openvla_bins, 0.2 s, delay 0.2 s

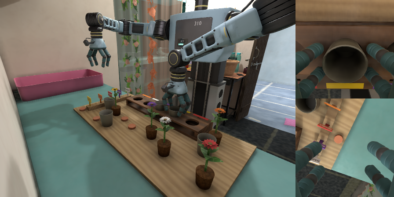R -269 -194 851, 0 93 36, -92 -14 36, 57, tips 19 -37 131, 19 37 131, -19 37 131, -19 -37 131. L 122 49 670, -1 93 36, -67 -27 69, 54, tips 19 35 130, 19 -35 131, -19 -35 131, -19 35 131. Base. Camera 368, 0 -93 -36

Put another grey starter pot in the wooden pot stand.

128 128 128 128 128 128 131 128 128 128 128 128 128 128 128 128 128 128 128 129 99 115 128 128 128 124 128 128 128 128 128 128 128 128 128 128 128 128 128 128 128
